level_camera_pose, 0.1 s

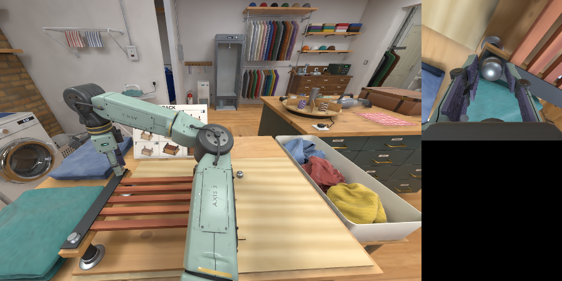R -336 347 383, -1 100 0, 52 1 -85, 40. Base. Camera 510, 0 52 85, 100 0 0
R416587346499600500552501415040 B500500500

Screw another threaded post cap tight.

R416587346499600500585501447040
